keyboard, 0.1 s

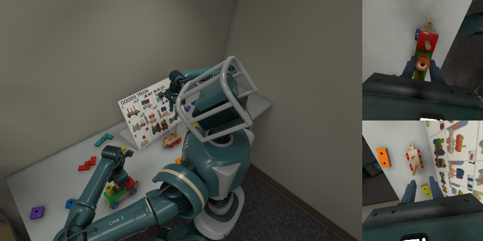R 19 728 900, 0 100 0, -69 0 72, 34. L -206 838 503, 0 100 1, 70 0 -72, 35. Base. Camera 938, 5 66 75, 100 -8 0

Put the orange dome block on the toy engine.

L> x9
